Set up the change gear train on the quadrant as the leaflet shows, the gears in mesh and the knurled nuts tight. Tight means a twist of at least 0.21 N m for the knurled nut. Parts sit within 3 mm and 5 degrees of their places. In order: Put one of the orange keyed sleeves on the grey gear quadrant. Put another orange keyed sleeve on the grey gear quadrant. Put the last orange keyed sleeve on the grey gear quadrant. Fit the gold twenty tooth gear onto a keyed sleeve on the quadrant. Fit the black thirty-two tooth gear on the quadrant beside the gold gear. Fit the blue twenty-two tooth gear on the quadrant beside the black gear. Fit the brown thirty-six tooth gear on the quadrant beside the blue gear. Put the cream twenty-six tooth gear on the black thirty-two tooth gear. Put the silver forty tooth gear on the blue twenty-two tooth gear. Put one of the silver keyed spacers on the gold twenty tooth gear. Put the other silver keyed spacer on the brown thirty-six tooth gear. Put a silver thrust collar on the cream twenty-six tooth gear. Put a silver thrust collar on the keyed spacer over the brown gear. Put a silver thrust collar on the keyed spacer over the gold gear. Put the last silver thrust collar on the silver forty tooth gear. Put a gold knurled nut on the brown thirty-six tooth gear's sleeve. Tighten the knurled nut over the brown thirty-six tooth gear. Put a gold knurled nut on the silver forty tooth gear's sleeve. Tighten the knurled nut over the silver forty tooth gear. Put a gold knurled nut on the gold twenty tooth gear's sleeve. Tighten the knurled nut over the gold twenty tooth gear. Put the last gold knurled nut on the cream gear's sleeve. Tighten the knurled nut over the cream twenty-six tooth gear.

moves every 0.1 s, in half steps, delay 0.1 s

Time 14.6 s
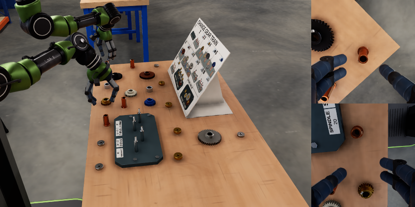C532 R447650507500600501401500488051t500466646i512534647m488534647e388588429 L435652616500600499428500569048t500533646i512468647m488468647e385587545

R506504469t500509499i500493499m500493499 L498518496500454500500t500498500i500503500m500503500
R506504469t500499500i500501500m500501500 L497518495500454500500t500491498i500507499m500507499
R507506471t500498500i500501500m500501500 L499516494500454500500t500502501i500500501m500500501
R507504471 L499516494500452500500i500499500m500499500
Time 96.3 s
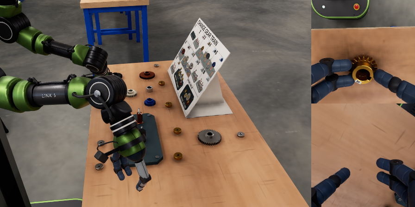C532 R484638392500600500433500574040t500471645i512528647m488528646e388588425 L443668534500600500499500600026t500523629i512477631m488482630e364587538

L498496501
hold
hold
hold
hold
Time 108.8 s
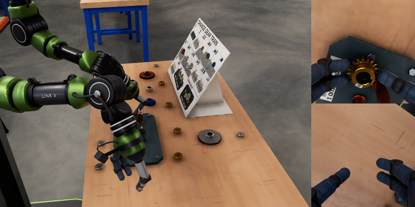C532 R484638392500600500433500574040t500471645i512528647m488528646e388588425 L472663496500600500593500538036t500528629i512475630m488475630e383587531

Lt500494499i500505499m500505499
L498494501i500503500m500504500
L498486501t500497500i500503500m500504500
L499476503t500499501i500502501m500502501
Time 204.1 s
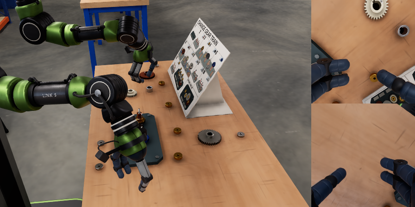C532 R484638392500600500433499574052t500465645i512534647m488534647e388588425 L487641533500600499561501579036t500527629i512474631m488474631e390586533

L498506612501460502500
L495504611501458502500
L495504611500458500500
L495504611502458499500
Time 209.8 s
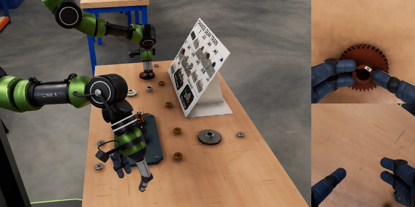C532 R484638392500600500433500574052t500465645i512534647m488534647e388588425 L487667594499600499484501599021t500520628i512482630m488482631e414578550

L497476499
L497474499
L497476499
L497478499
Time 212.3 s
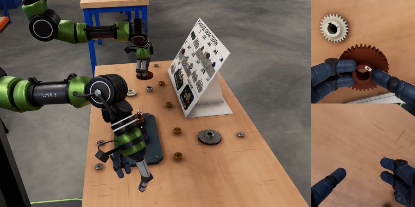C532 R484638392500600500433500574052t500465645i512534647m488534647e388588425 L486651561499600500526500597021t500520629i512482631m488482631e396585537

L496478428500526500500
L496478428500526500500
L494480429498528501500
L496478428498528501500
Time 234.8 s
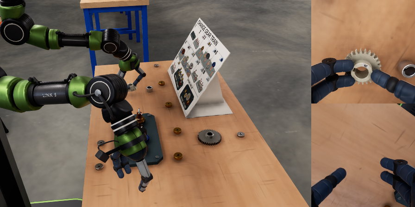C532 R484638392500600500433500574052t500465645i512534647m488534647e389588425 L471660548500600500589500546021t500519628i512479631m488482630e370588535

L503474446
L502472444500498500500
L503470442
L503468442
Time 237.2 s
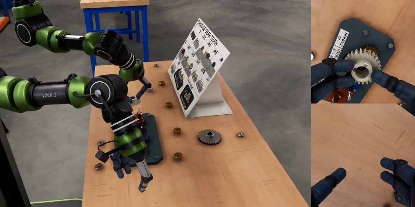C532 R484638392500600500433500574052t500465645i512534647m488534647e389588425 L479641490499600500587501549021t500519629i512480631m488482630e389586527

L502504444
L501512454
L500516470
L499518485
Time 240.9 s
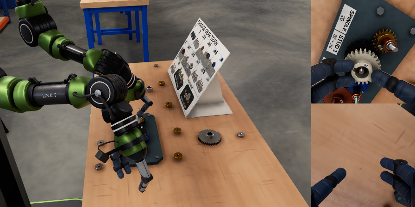C532 R484638392500600500433499574052t500465645i512534647m488534647e388588425 L480654479500600501587499550021t500519629i512480630m488482630e395584521

L497506499
hold
hold
hold
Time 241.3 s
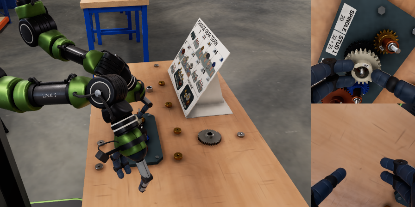C532 R484638392500600500433499574052t500465645i512534647m488534647e389588425 L479655479500600501587499550021t500519629i512480630m488483630e395584521

L496500502
L497504504
L497508504
L497512504
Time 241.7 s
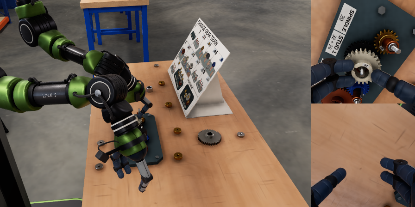C532 R484638392500600500433499574052t500465645i512534647m488534647e388588425 L479655479500600501587499550021t500519629i512480630m488483630e395584521

L497514504
L497514504
L497512504
L497510504t500495497m500505497
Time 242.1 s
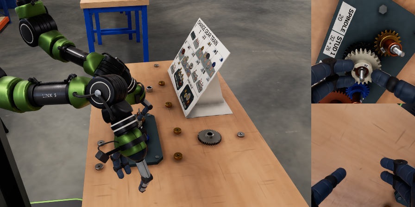C532 R484638392500600500433499574052t500465645i512534647m488534647e388588425 L479658479500600501587499550021t500519629i512480630m488483630e395584520

Lt500494497i500506498
L497502504t500493497m500506497
Li500507498
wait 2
Lt500497499i500503499m500503499
L496498502t500501500i500501500m500501500
Lt500502500i500498500m500498500
Lt500503500i500497500m500497500
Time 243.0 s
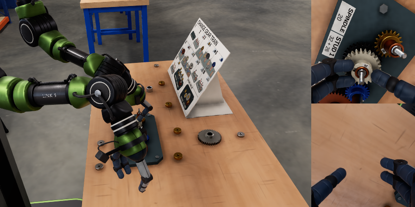C532 R484638392500600500433499574052t500465645i512534647m488534647e388588425 L479658479500600501587499550021t500519629i512480631m488482630e395584520

Lt500503500i500496500m500495500
Lt500506500i500494500m500493500
Lt500507501i500496500
L498498501m500495501
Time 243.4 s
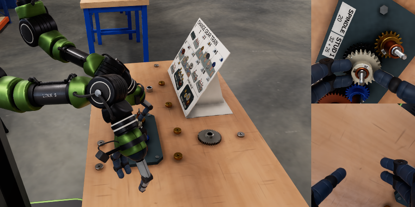C532 R484638392500600500433499574052t500465645i512534647m488534647e389588425 L479658480500600501587499550030t500523629i512475631m488478630e395584520

hold
Lt500501500
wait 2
Rt500498501i500502501m500502501
Rt500488503i500511503m500511503
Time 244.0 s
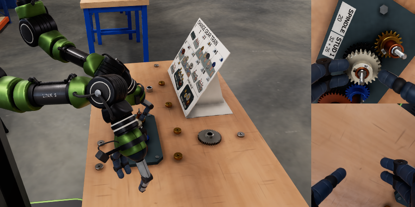C532 R484638392500600500433499574052t500465646i512534647m488534647e389588425 L479658479500600501587499550038t500529629i512473631m488473631e395584520

Rt500477503i500524503m500525503
Rt500469500i500533499m500530500
Rt500472498i500525498m500528497
Rt500481497i500518497m500518497
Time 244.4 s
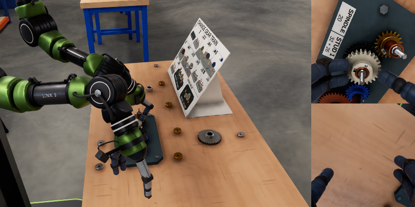C532 R484638392500600500433499574105t500439648i512561649m488560650e388588425 L479658479500600501587499550038t500529629i512473631m488473631e395584520

Rm500510498
hold
hold
R507496512500498500500t500508500i500492500m500491500 L499484503
R518494525500496500500t500512500i500488500m500488500 L499466503
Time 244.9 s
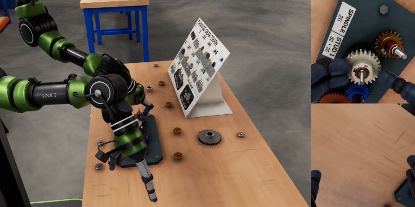C532 R484638392500600500433499574126t500425646i512574647m488574647e388588425 L479658479500600501587499550038t500529629i512473631m488473631e395584520

R530492543500492500500m500490499 L500440504
R537490557500490500500t500510499i500490499m500491499 L499420507
R544488567500488500500t500510499i500490499m500490499 L500406509
R550486569499486498500t500511500i500489500m500489500 L499404514500496500500
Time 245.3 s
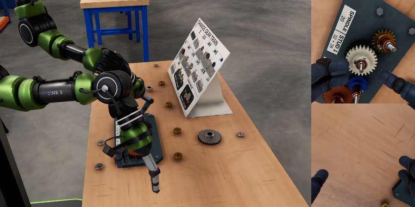C532 R488637397499600500430499572106t500438646i512561647m488561647e391588425 L480651480501600501587499550038t500529629i512473631m488473631e394585521

R551484570500486500500t500511500i500488500m500488500 L488412529501488502500
R554482571502486499500t500512498i500488497m500488497 L476424549501480502500
R552482572502486499500t500511494i500488493m500488493 L464446569501470502500
R552482572502484499500t500512488i500487487m500487487 L460466582500466500500
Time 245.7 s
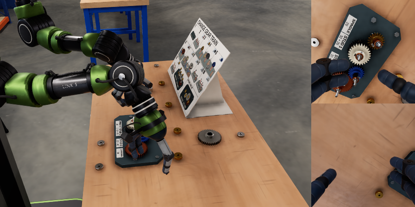C532 R497635408499600500425500567078t500451645i512546646m488547646e398587425 L479637483500600501584499554038t500529629i512473631m488473631e392585523

R549484571500484500500t500513486i500488487m500488487 L459480590500462500500
R551482570500484500500t500512490i500489491m500489491 L460486591500460500500
R551484570500486500500t500501500i500501500m500501500 L460488591500460500500
R551484570502486499500t500502499i500499499m500499499 L461488589500460500500
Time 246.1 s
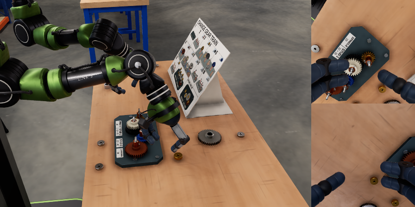C532 R505632419499600500420500560046t500468632i512530632m488531632e405586426 L473632497500600500572500569038t500529629i512473631m488473631e386587529

R550484569502486499500t500502498i500496499m500498499 L459490590501460502500
R551486566502486499500t500502496i500498497m500497497 L456490591501460502500
R550486564500486500500t500501498i500498499m500498499 L455490594501460502500
R548484565499486498500t500503499i500498499m500498499 L457490593500460500500
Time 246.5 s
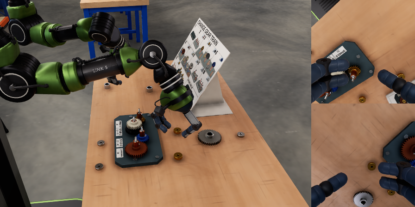C532 R514630430499600500416499554041t500470630i512528631m488529631e413584429 L467631511500600500555500583038t500529629i512473631m488473631e379588533

R549482567499486498500t500507498i500495499m500496499 L458488592502460499500
R549484567502486499500t500501500i500499500m500499500 L460486591502460499500
R549484567502486499500t500504499i500496499m500496499 L458486592503460501500
R548484565502486499500t500499501i500501500m500500501 L456488591501460502500
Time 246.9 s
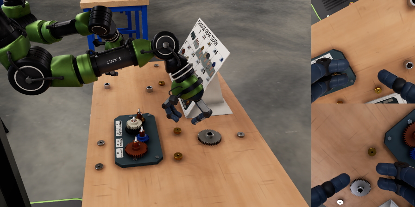C532 R522628440500600500412500547034t500474628i512525630m488526630e422581432 L460629526500600500536500593038t500529629i512473631m488473631e373588536

R551484566500484500500 L455488590501460502500
R553486567500484500500 L455488590500460500500
R555486570500486500500 L455486590500460500500
R555486570501486497500 L456484591500460500500
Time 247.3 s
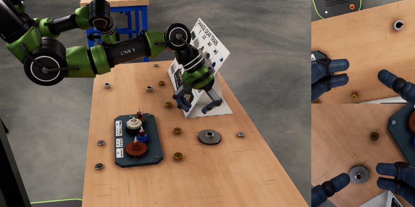C532 R530626450499600500408499539035t500473629i512526630m488526631e430576436 L454627540500600500514500599038t500529629i512473631m488473631e367587537

R553484569501486497500 L456484591501460502500
R551486566501486497500 L458486592503462501500
R547486559500488500500 L461490584503464501500
R541486551500488500500 L466492572502470499500
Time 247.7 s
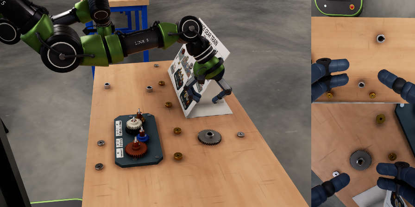C532 R539624461500600500405500532035t500473629i512526630m488526631e439569442 L447625555500600499493501600038t500529629i512473631m488473631e364587535

R532488540 L473494555500476500500
R523488531502492499500 L477498542500482500500
R514492522 L484498529501486502500
R508494516 L488498520
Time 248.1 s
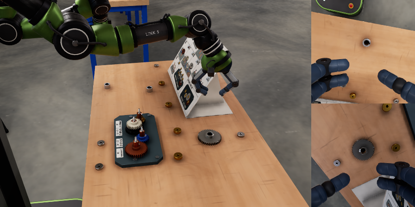C532 R545623469499600500404499527035t500473629i512526630m488526631e446563446 L443624565500600499478501598038t500529629i512473631m488473631e363587533

hold
L496498505502498499500
hold
hold
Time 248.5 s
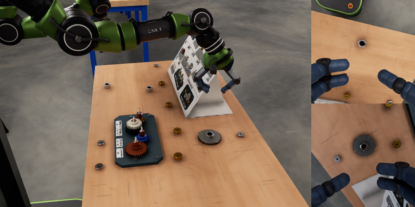C532 R547622471499600500403499526035t500473629i512526630m488526631e448562447 L441624568499600499474501597038t500529629i512473631m488473631e363587533

hold
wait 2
R496498497 L498498496
hold
hold
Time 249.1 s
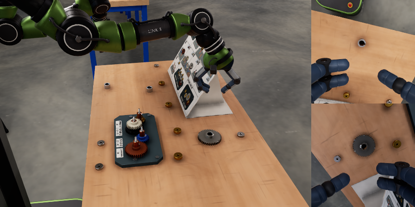C532 R546622471500600500403499526035t500473629i512526630m488526631e448562447 L441624568500600500474500597038t500529629i512473631m488473631e363587533

hold
L499500498
R497506499e503504501 L499506498e505508502
R499518498e503518501 L499520498e505522502
R499536498e503536501 L497536499e505538502
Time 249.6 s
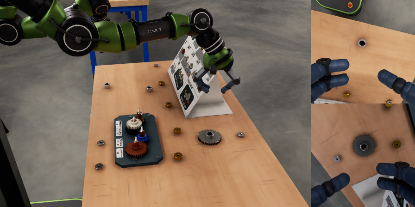C532 R546623471500600500403499526035t500473629i512526630m488526631e448562447 L442624568500600500474500597038t500529629i512473631m488473631e363587533

R499552498e503548501 L497552499e503552501
R496566497e503554501 L497566499e503558501
R497568499e503556501 L497568499e503558501
R497564499e503556501 L497564499e503558501
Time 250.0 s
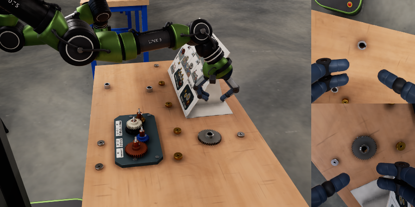C532 R546631471499600500403499526035t500473629i512526630m488526631e448569447 L441633568500600500474500597038t500529629i512473631m488473631e363594533

R497560499e503556501 L497562499e503558501
R497556499e503556501 L499558498e504558500
R497554499e503556501 L499556498e505558502
R497554499e503556501 L499554498e505558502
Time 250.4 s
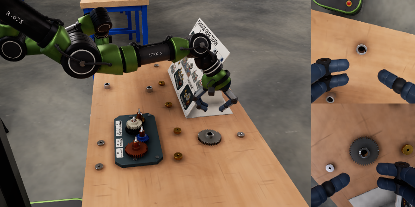C532 R546641471499600500403499526035t500473629i512526630m488526631e448578447 L441643568500600500474500597038t500529629i512473631m488473631e363603533

R499556498e503556501 L497554499e504558500
R499556498e503556501 L497556499e504558500
R499552498e503556501 L497552499e505560502
R497540499e503554501 L497542499e507556501
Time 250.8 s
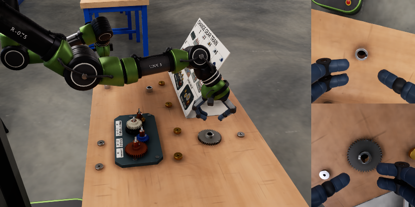C532 R546650471500600500403499526035t500473629i512526630m488526631e448587447 L441652568500600500474500597038t500529629i512473631m488473631e363612533

R497524499
hold
hold
hold
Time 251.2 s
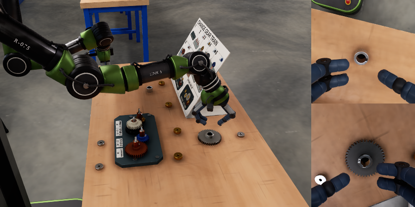C532 R546654471500600500403499526035t500473629i512526630m488526631e448594447 L441656568500600500474500597038t500529629i512473631m488473631e363619533

R497506499 L499502498
R497512499
R496520500
R496526500
R496528500499502498500
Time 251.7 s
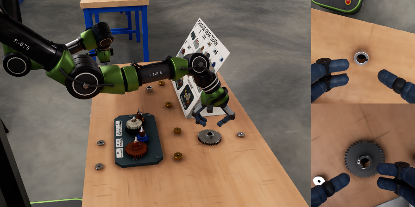C532 R546656471499600500403499526035t500473629i512526630m488526631e448594447 L442656568500600500474500597038t500529629i512473631m488473631e363619533

R496530500
R496528500
R497526499
R497520499
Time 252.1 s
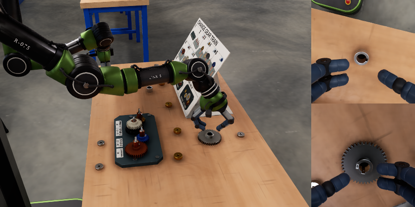C532 R546661471500600500404500527036t500473629i512526630m488526631e448594447 L442656568500600500474500597038t500529629i512473631m488473631e363619533

R497516499
R497510499
R496506497
hold
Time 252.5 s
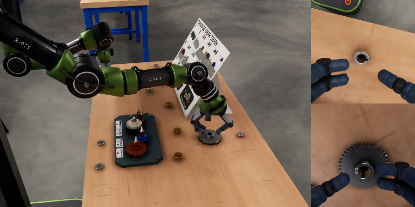C532 R546664471500600500404500527035t500473629i512526630m488526631e448593447 L442656568500600500474500597038t500529629i512473631m488473631e363619533

hold
hold
R499500498t500502500i500498500m500497499
R497502499t500502499i500499500m500498499
R499506498t500502500i500498500
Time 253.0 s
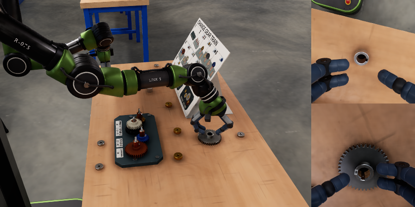C532 R546665471500600500404500527035t500474629i512526630m488526631e448594447 L442656568500600500474500597038t500529629i512473631m488473631e363619533

R497510499t500503499i500498500m500498499 L497498499
R497512499t500500501i500499501m500499501
R497512499t500502499i500498500m500498500
R497510499t500499501i500500501m500500501
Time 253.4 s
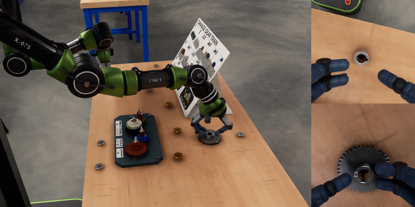C532 R546666471500600500404500527030t500476629i512524630m488523630e448593447 L441656568500600500474500597038t500529629i512473631m488473631e363619533

R497508499
R499506498
hold
hold
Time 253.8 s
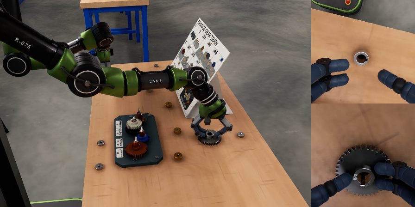C532 R546668471500600500404500527030t500476629i512524631m488523631e449593447 L441656568500600500474500597038t500529629i512473631m488473631e363619533

R496504497
hold
Rt500498501
hold
Ri500500499
Rt500503501i500495500m500496500
Rt500504501m500495500
Ri500495500m500495500
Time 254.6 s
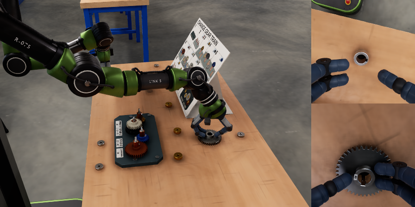C532 R546668471501600500404501527029t500477629i512523631m488523631e449593447 L441656568500600500474500597038t500529629i512473631m488473631e363619533

Rt500505500i500500499m500500499
Rt500500501i500499499m500499499
Rt500505498i500495498m500495498
Rt500510494i500490496m500490496
Rt500514491i500487494m500487494
hold
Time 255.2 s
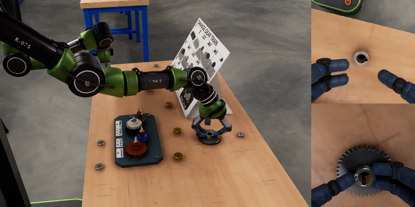C532 R546668471501600500404501527021t500481628i512520630m488520631e449593447 L441656568500600500474500597038t500529629i512473631m488473631e363619533

hold
R496500497t500513493
hold
R496496497
R496492497
R498488496t500511494i500489495m500489495
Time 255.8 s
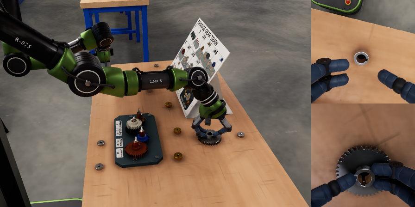C532 R546668471500600500404500527021t500482628i512519630m488520631e449593447 L441656568500600500474500597038t500529629i512473631m488473631e363619533

R499482498t500508496i500491496m500491496
R499478498t500509496m500490496
R497476499t500510495i500490495m500489495
R497478499t500512494i500489494m500488494
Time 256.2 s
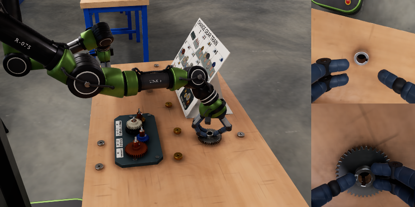C532 R546666470500600500404500527021t500482628i512519631m488520631e448593447 L442656568500600500474500597038t500529629i512473631m488473631e363619533

R497480499t500513493i500488494m500487493
R497482499
R496484497t500512493
hold
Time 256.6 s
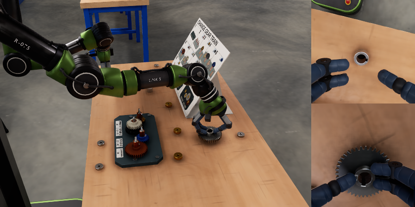C532 R546664470500600500404500527020t500482628i512519631m488520631e448594447 L441656568500600500474500597038t500529629i512473631m488473631e363619533

hold
hold
hold
R493494499
R486494499
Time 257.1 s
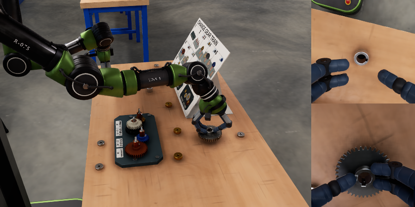C532 R546663470500600500404500527020t500482628i512518631m488520631e447594447 L441656568500600500474500597038t500529629i512473631m488473631e363619533

R478494496500498500500
R471492493500496500500
R468492492
R466492491500496500500
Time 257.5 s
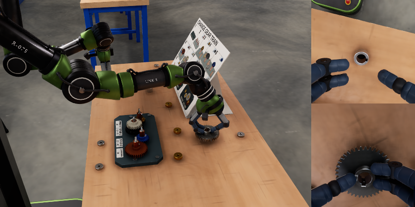C532 R543662470500600500403500526020t500482628i512518631m488520631e444597446 L441656568500600500474500597038t500529629i512473631m488473631e363619533

R463490490500496500500
R463490490500494500500t500511495i500488493
R462490488500494500500
R461490491500494500500
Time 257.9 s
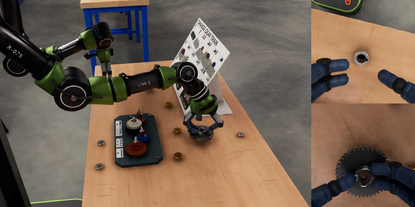C532 R537661468500600500403500523020t500482628i512518631m488520631e439602444 L441656568500600500474500597038t500529629i512473631m488473631e363619533

R463490490
R463490490500496500500
R465490489500496500500
R464492487500494500500
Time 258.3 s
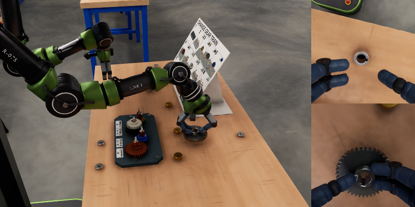C532 R532661467500600500402500521020t500482628i512518631m488520631e433606442 L441656568500600500474500597038t500529629i512473631m488473631e363619533

R468492490
R471494493500496500500
R477494494
R484494495500498500500
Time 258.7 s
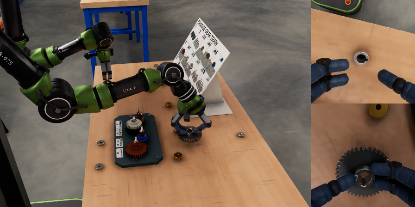C532 R527660466500600500402500518020t500482628i512518631m488520631e428609440 L441656567500600500474500597038t500529629i512473631m488473631e363619533

R489494497
R492496498
hold
hold
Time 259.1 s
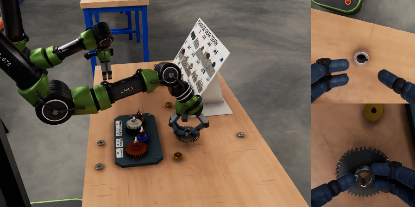C532 R525660465500600500402500518020t500482628i512518631m488520631e426610440 L441656568500600500474500597038t500529629i512473631m488473631e363619533

hold
R493490499500498500500
R490484498
R484476499500496500500
R478470501
